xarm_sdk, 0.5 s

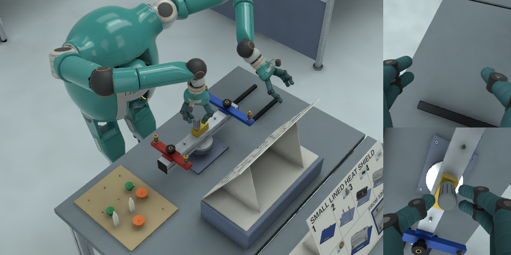R 479 9 192, -1 0 -100, -86 -51 1, 30, tips 0 -24 145, 12 23 147, -12 23 146. L 541 429 100, 70 26 -67, 35 -94 -1, 90, tips 0 54 146, 12 -53 147, -12 -53 146. Base. Camera 1474 -882 1560, -52 45 -73, 68 74 -3
right.set_servo_cartesian([479.2, 9.1, 192.4, 179.7, 0.1, -59.0])
right.set_gripper_position(203)
right.move_thumb(0.0, -24.5, 145.5)
right.move_index(11.5, 22.6, 146.6)
right.move_middle(-11.5, 22.8, 146.4)
left.set_servo_cartesian([540.9, 428.7, 100.3, -179.1, -48.1, 19.5])
left.set_gripper_position(606)
left.move_thumb(0.0, 54.2, 145.7)
left.move_index(11.5, -52.8, 146.6)
left.move_middle(-11.5, -52.7, 146.4)
base.move(0.0, 0.0, 0.0)

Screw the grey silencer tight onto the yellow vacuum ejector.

right.set_servo_cartesian([478.3, 9.9, 191.9, 179.9, 0.2, -0.3])
right.set_gripper_position(204)
right.move_thumb(0.0, -24.6, 145.4)
right.move_index(11.5, 22.2, 146.7)
left.set_servo_cartesian([540.8, 428.8, 99.7, -179.0, -48.1, 19.5])
left.set_gripper_position(607)
left.move_thumb(0.0, 54.5, 145.7)
left.move_index(11.5, -53.2, 146.5)
left.move_middle(-11.5, -52.5, 147.0)
base.move(0.0, -0.1, 0.0)
